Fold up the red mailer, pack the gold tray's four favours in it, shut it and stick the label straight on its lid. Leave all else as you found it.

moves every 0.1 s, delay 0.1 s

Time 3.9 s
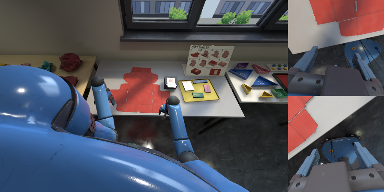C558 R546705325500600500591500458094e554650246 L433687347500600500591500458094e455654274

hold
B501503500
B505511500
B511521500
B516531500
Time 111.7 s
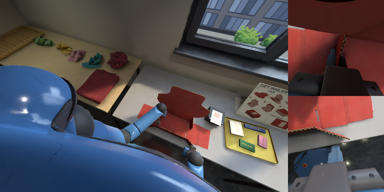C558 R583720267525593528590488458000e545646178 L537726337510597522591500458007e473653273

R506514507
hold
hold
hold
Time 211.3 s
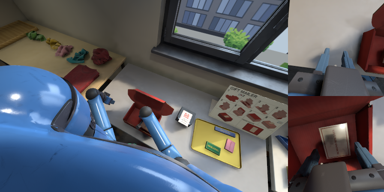C558 R509708316507599512588500452094e544651239 L439689349518593533588500452034e460655259

R511481490
R517490488
R523495487
R530497484501501499500
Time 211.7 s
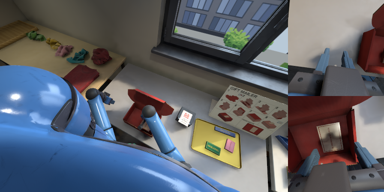C558 R514698312507599512588500452094e547652235 L439689349518593533588500452034e460655259

R534496482
R539496479501501499500
R542497478501501499500
R543498477
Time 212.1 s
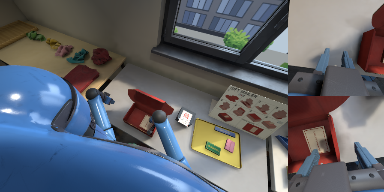C558 R532697303508599514587500451094e555655219 L439689349518593533588500452034e460655259

R544499476501501499500
R543500477
R541500480500501499495
R539501483
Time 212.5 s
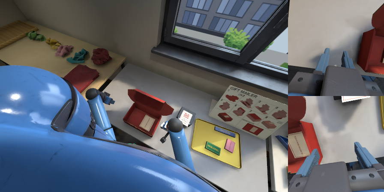C558 R548696294508599515587501450094e558655208 L439689349518593533588500452034e460655259

R539502485
R541502487500501499505
R544503489
R545503490500501499495
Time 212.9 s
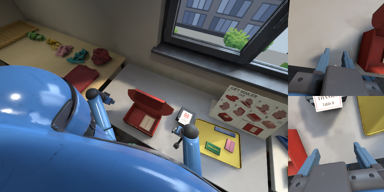C558 R569697286508599515586500449089e554653199 L439689349518593533588500452034e460655259

R545503491
R545503492500501499500
R545503493500501499495
R544504493500501499500
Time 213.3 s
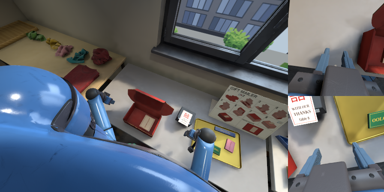C558 R586698283509598515586501448084e551654201 L439689349518593533588500452034e460655259

R544505494
R543505494500501499500
R543504494500501499495
R543504495499501499500
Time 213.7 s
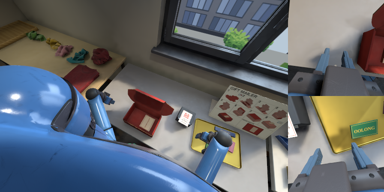C558 R605700279509598515585501447079e551654208 L439689349518593533588500452034e460655259

R543504496499502500500
R543504498499502500500
R542505499
R540506500499502500500
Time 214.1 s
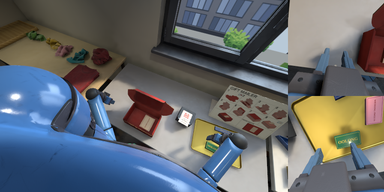C558 R624702278509599514584501445074e559655217 L439689349518593533588500452034e460655259

R539506500
R537506499499501500500
R535507499498501500500
R533508498
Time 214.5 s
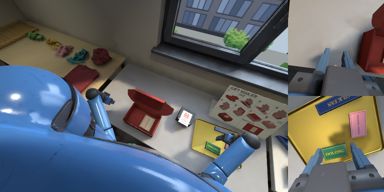C558 R641705277508599513583500444074e570653224 L439689349518593533588500452034e460655259

R531509496
R528511495500501500500
R526513496
R524517496
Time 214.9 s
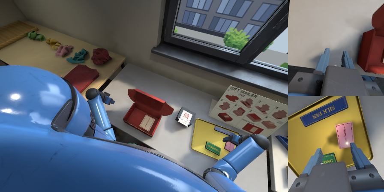C558 R655709276508599512582500443074e581651229 L439689349518593533588500452034e460655259

R520518496
R511511497
hold
R500499500
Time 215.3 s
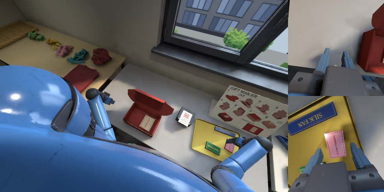C558 R663716274508599512582500443074e588648231 L439689349518593533588500452034e460655259

hold
R500500500
R500503500
R500506500
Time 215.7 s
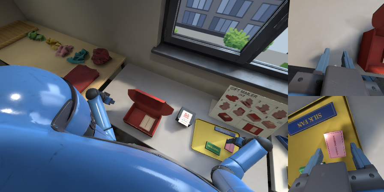C558 R663716275508599512582500443074e588648231 L439689349518593533588500452034e460655259

R500508500
R500509500
R499510500
R499510500
